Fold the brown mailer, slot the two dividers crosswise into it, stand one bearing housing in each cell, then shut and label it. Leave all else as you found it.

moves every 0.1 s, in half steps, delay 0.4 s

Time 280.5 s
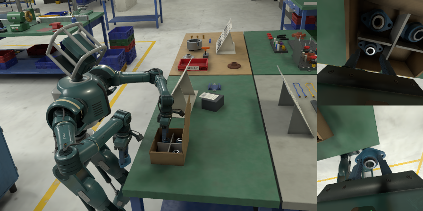C527 R440710532489599502477500403044e403661470 L489729604490599503477500403058e481670677

L503438540501466494500
L501454532501474494500
L501478514501488498500
hold
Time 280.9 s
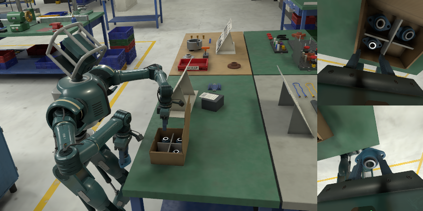C527 R440710532489599502477500403044e403661470 L490716607492600502488501401051e480664679

L500502500500500500500
hold
hold
R513500514 L504488509500486500503
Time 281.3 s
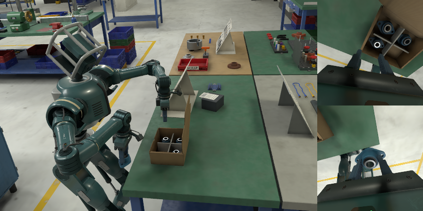C527 R440710532489599502477500403044e403661470 L490708613495600501503502400050e478659686

R525502530 L511476517498474499496e491482520
R529502534 L513472521496468498500
R527500533 L511474522496468500496
R527500531 L513472523497468501500
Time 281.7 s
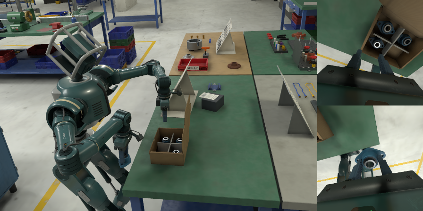C527 R440710533489599502477500403044e403661470 L490708613495600501504502400050e478659686

R527500533 L513472521498468499500
R527500533 L512472520496468498500
R529502534 L510472519496470498496
R539504542 L512472520498468499500
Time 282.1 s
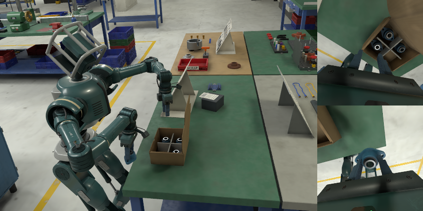C527 R446711540489599502477500403044e413662474 L492702617495600498528499404044e476656691

R550506550 L513474521497468501500
R554506555 L521476516496468503500
R553506557 L528476506498468504495
R552510558501498498500 L531474501498466504500
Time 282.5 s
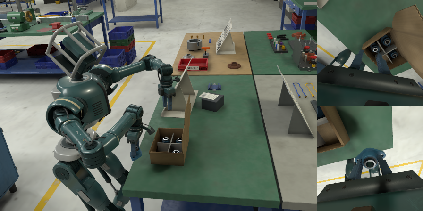C527 R453712548489599502477500403044e423662479 L495695622498600495550497414040e473654695

R553512557 L533474502498466504500
R556512556 L535474503498466504500
R553510552 L533474502498468504495
R539508537 L533476502496468503500
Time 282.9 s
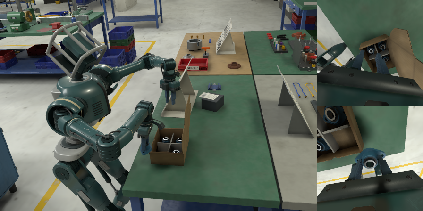C527 R465714560489599502477500403044e436664490 L501690625497600492571496429035e472652697

R524508522 L536478501498466504500
R517508514 L547488494499470506500
R516508513 L558500486501476507500
R517508514 L564506483502478508500
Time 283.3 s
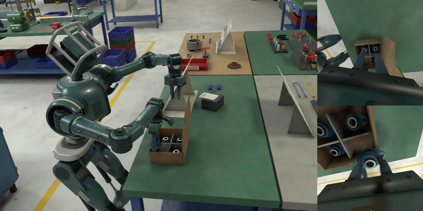C527 R476717572489599502478500403044e446666503 L508684625496599489586498450030e474650694

R515508515 L560506483501480507500
R509504509 L538504489500488504500
hold
hold
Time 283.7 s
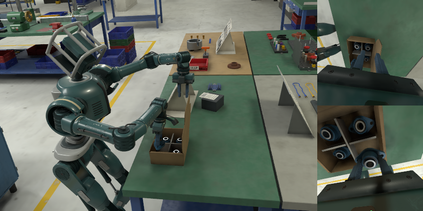C527 R480720575490599502478500403044e448667508 L519682623494599488595502470030e477649688

hold
R501510498
R499526497
R498534499
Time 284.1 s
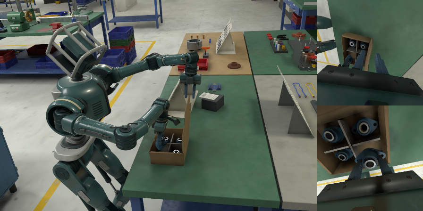C527 R482721577490599502478500403044e450667511 L526683622491599488597506477030e480648680

R500532500
R500534500
R500532500
R500534500
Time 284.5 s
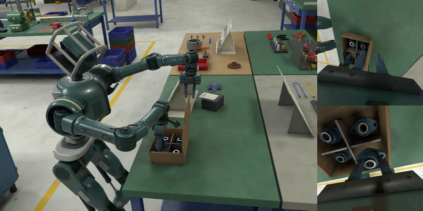C527 R482725576490599502478500403044e449669511 L526683622492599488597505477030e480648680

R500532500
R500524500
R500516500
R500512500
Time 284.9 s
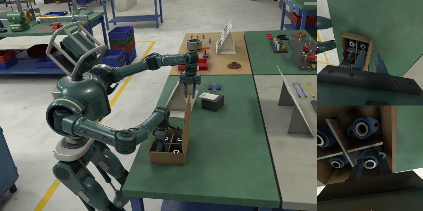C527 R482733577490599502478500403044e449673511 L526683622492599488597505477030e480648680

R498510499
R497506501
hold
hold
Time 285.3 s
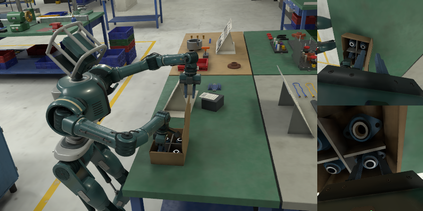C527 R482739576490599502478500403044e448676512 L526683622492599488597505477030e480648680

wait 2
R500500500500500500514
R499496502500500500512
R499478502
R503458499
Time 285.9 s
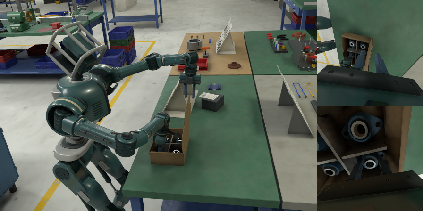C527 R482740577490599502478500403044e448677512 L526683622492599488597505477030e480648680

R504446497
R503442499
R503446499
R503448495500504500497
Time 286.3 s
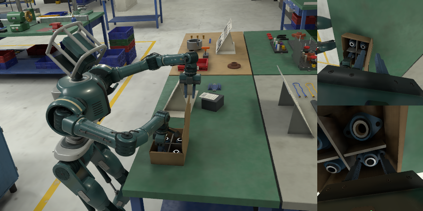C527 R482737577490599502478500402056e448676512 L526683622492599488597505477030e480648680

R498444483496516498500
R491436470496526495497
R488436464497532494500
R487442465496532495500
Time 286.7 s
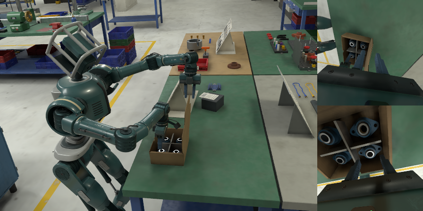C527 R482725576490599502477500403056e449670511 L526683622492599488597505477030e480648680

R491464479496520498500
hold
hold
hold
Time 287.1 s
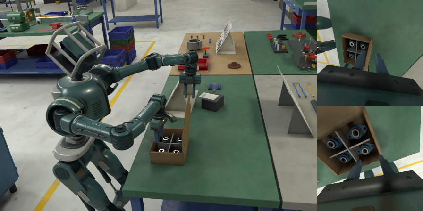C527 R480711570494600502458499409050e447663505 L526683622492599488597505477030e480648680

R500488491503514499503
R501476482503528499495e488484480
R501474478501532498500 Le498492499
R501476478501532498492
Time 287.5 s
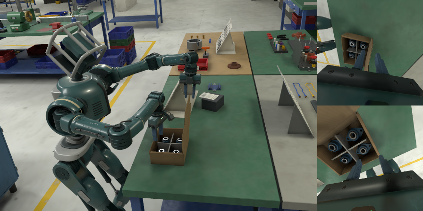C527 R480708568495600501453498412050e446661503 L526683622492599488597505477030e480648680

R502472476504530497500
R502470476504530497500
R502470476501532498500
R499472477501532498496
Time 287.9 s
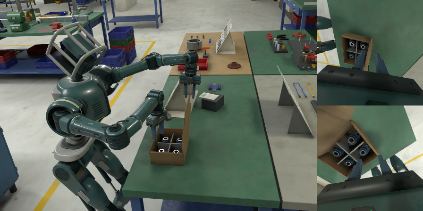C527 R480704565496600503436500423044e444658500 L526683622492599488597505477030e479648680

R499472477503532499500
R504472477503532499500
R512472479503532499500
R522476480504532502495
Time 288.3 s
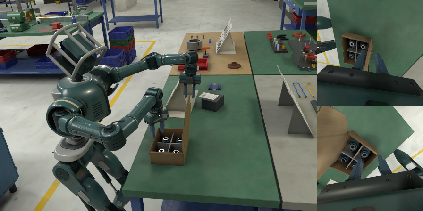C527 R480697559499600505420503440040e440656495 L526683622492599488597505477030e479647680

R526476482504532502500
R527476485504534502500
R527476485504534502500
R529476484504534502495e501482503
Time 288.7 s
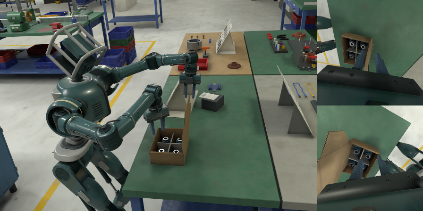C527 R482691555501600508408504462036e437653492 L526683622492599488597505477030e479647680

R530474482504534502500
R532476483504532502500 L500500500
R546490487504528505500
R562502491503524506500
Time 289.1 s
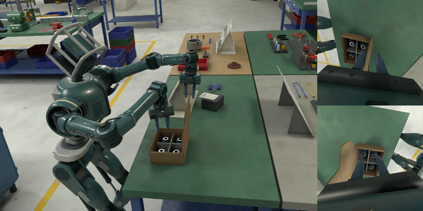C527 R488686551502599510401503487031e437651492 L526683622492599488597505477030e479647680

R569508495504522509500
R564508496502520508500
R539506496502512505500
R513502498500504500500
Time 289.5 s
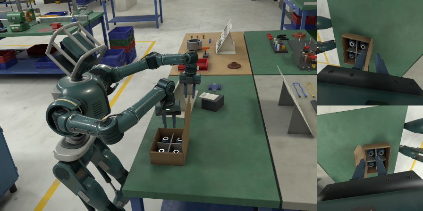C527 R497682548501599513401500511030e439648495 L526683622492599488597505477030e479647681

hold
hold
R502516501500500500503 L501518498500498500503
R504532502500502500496 L500536496500498500496
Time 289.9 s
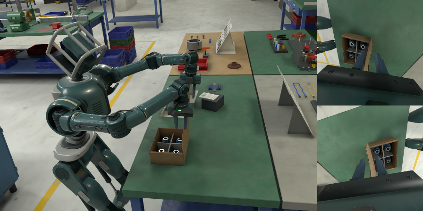C527 R508683547497599515403494523030e446648504 L526683622492599488597505477030e479647681

R504540505 L500542496
R504538505500502500493 L501540494499498502494
R504540505499504502500 L500540496
R505538503 L500538496
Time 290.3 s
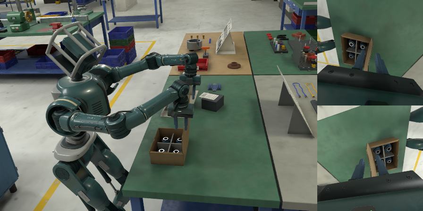C527 R508686547498599515403495523033e445649504 L526685621492599488597505477033e479647681

R504522502 L499524497
R502506501
hold
R500500500500500500476 L500500500500500500476
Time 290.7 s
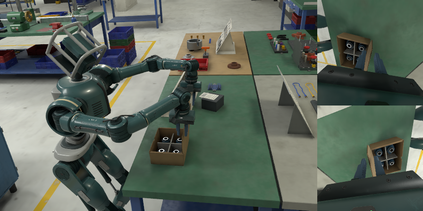C527 R509694548498599514403494525023e446653504 L526694620491599487597506478025e480652681

hold
hold
hold
hold
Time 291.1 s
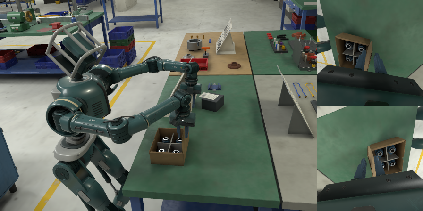C527 R510696548498599514403494525022e446654504 L526696620491599487597506478025e480653681

hold
hold
hold
R496498503500512500500 L495498502503486499500
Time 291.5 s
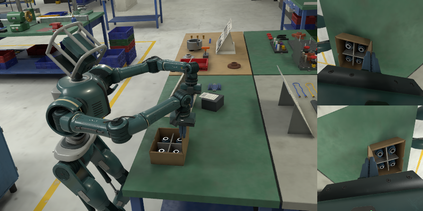C527 R510696548498599514403494525002e446654504 L526696620491599487597506478003e480653681

R491498504500524500500 L489498503503470499500
R490498506500530500500 L487498502503466499500
R490498506500532500500 L487498502503468499500
R492498507499532502500 L488498500502468501500
R492498507499532502500 L489498499504468502500
R492498510500532500500 L490498497502468501500
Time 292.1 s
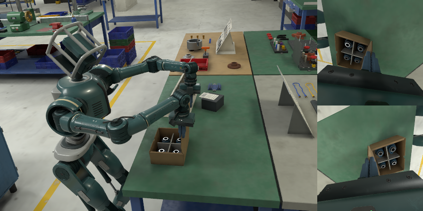C527 R509696548499599514406494534002e445654503 L525696620493599487599506489002e479653683

R492500510498532499500 L489498496503468499500
R492500510498532499500 L489498494503468499500
R492500510500532500500 L491498495502468501500
R494500511500532500500 L492498493502468501500
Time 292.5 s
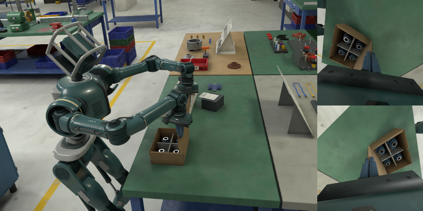C527 R507696550502599513417494555002e444654501 L522696620496599487599506514002e478653685

R494500511500532500500 L490496492503468499500
R494500511498532499500 L490496492503468499500
R494500511498530499500 L490498492503468499500
R496500511500530500500 L493498492503468499500
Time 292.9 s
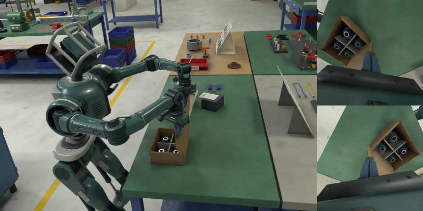C527 R505696551505599510433495574002e444653500 L520696619499599488593505537002e477652687

R498498512500532500500 L495498493502468501500
R498498512498532499500 L493498492502468501500
R496500511498530499500e502488505 L493498492503468499500
R493500512497532496500 L491498491502468496500
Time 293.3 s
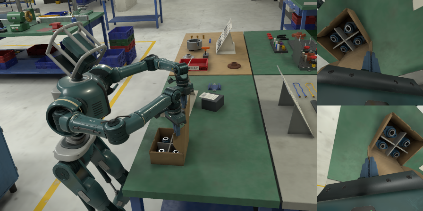C527 R504696553506600508452496588002e444652500 L518696618503599490581504559002e477652687

R493500512498532495500 L491498491500468496500e499488497
R493500512498530495500 L491498491500468496500
R493500512498530495500 L491500491500468496500
R495500513498532495500 L491500491500468496500
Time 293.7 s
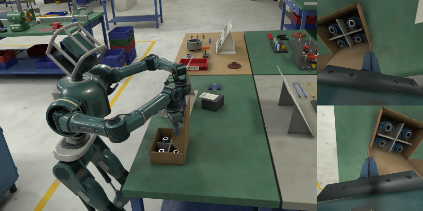C527 R503696555507600505475497597002e444651502 L516696617505600492564503576002e478651686

R495502513498532495500 L492500489500468496500
R493504512499532493500 L491502491498468495500
R491506511499530490500 L490502492498468492500
R491506513498530487500 L488504493497470489500
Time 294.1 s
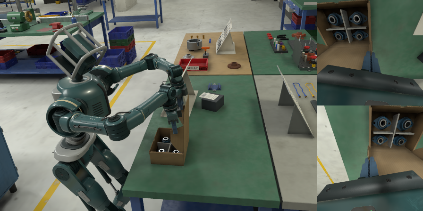C527 R502696558511599501499499600002e445650502 L514696615510599494544501590002e477649686

R489506512498526487500 L488504498495472488500
R484508512498518483500 L484506500494480485500
R480510512498512478500 L481510506494486481500
R479512509495506479500 L482510508494492481500
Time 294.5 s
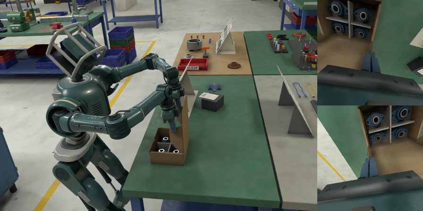C527 R501696560516599497523500597002e445649503 L511697613516599496521500598002e478649685

R483512506496502482500 L486510508495496484500
R491508504497500489500 L493506505499498490500
R497504501 L500502504499498497500
hold
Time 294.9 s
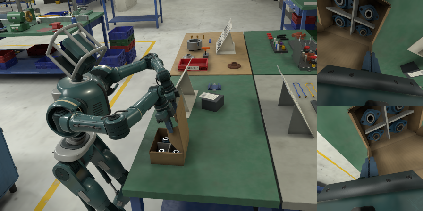C527 R497698563528596492538497593002e444648502 L507698612529596495507503600002e476649688

hold
R493506501498498492500 L496504507499500493500
R486510501494496485500 L489510508497502485500
R483514502494498483500 L486512508496502482500
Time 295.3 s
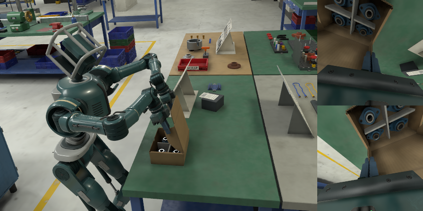C527 R495699563536593490538496592002e443649501 L505700612537593494506504600002e475650690

R485514503496500482500 L487512507496500482500
R487514502495500484500 L489512508495498484500
R487514502495500484500 L490512506495498484500
R488514500496502482500 L490514506496498482500
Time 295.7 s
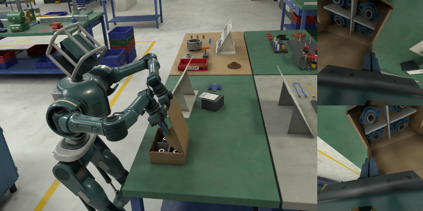C527 R493701564543590488536495593002e443649500 L503701613544589492508505600002e475651692

R488516500496502482500 L490514506496498482500
R487518499494500481500 L489516508496498482500e499510506
R486520501495500479500 L489520508495500479500
R486522501495502479500 L487522507495498479500
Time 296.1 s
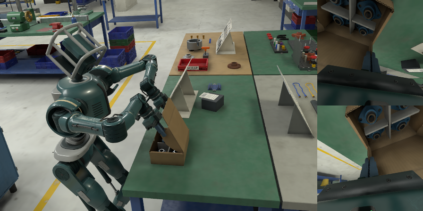C527 R489703564555583486535493593002e443650499 L499704614556582489509507599002e474653694

R487522502495502479500 L488520505494498481500
R493514501 L494512503497498489500
R498506499499502497500 L498504504
L501502503499500502500
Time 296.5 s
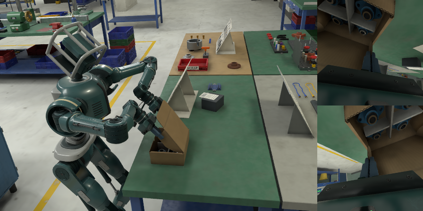C527 R486707565567572483533491594002e444652500 L496708615568572487511509599002e474656695

hold
hold
R499502497496496503524 L502500505504504500524
R493498496492490502500e496484495 L498502508508510502500
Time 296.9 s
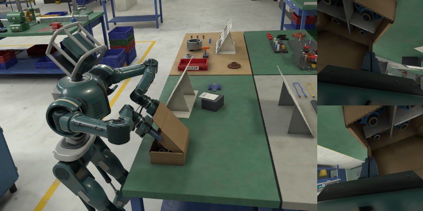C527 R485709565572567482533490594002e445655502 L495710615573566486511510599002e474660694

R476478503494492503500e498474504 L485510506508510511500
R458456509499498502517 L469520503506504522500
R461466497515500506500 L461524504503502527500
R476488478528500511500 L463526509505502528497e496496507
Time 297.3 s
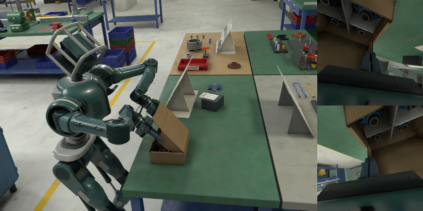C527 R484709565572567482530492595006e445655502 L495710615573567485513507599010e474660694

R487498465533500514500 L481514526508506518500
R489498466535498515500 L501502544510510508495
R488494468535498515500 L508498552511512506500
R487490470533500516505 L509496550511514506500
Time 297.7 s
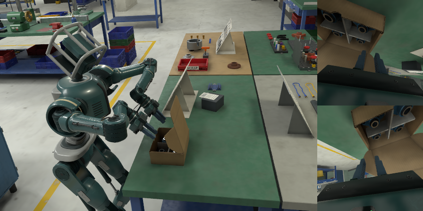C527 R477703565570570488528488595028e443650499 L488714617561578485516506599026e473659696

R491492479533500516500 L509490537515522506500
R499494490533498514500 L509482525517528507496
R503492495533498514500 L509478516518530510500
R502492496533500514500 L509478516518530510500
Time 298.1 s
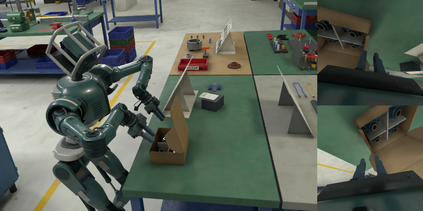C527 R474702557562578508530467589029e425653481 L488715626554583487523500597021e466657705

R499492497533500514500 L511480517518530510500
R498490499532498513503 L508480518518532510496
R501488498532498513500 L509480516518532510500
R501490498533500516500 L509480516518530510500e496480500
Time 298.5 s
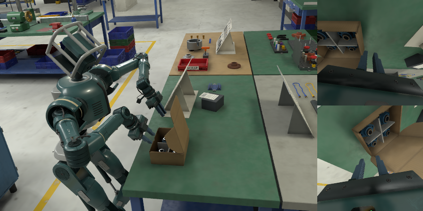C527 R474700555553580529534449579033e411656473 L490711631546588487543490590017e460654712

R500490496533500516496e473508492 L509478516518532510500e498486499
R500488496532500513500 L507478516518532510497e499486497
R500486496532500513500 L505482512515532506506
R499488497533498514500 L505484503511532504500
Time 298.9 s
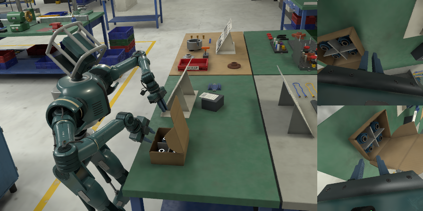C527 R474698554545575549540435564036e402658470 L492706635536593489564484575013e457652714

R502486496533498514500 L503484499509532505500
R504486497533500514500 L503486499509534505500
R504488502532500513500 L503486499507534504500
R503490506530500512500 L503486499507532504503
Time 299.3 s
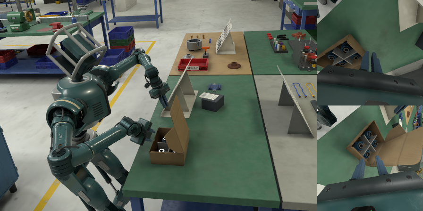C527 R474695553537565566548426547032e397661468 L493702638529596493581480555009e456648714

R503492511530498512500 L503486499509532505503
R503494511528498511500 L503488499509532505496
R503496506517500507500e504506502 L502492501504520502500
R501498503e502496501
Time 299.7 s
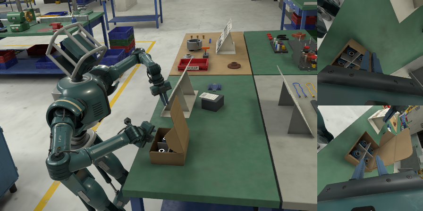C527 R475692553531550581555422528032e394664468 L494699638523597492593480531009e457647713

hold
hold
hold
hold
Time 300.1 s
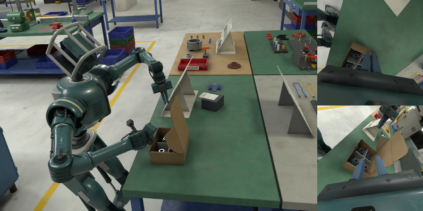C527 R475691555527539588560422515032e395667468 L495696638519598492598482512005e458646712

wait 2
R502498505513500505500 L503496499505514503500
R504494509525500512500 L503490499509528505505
R504492509529498514500 L503488499509532505505
R503490511530498512500 L503486499507534504495
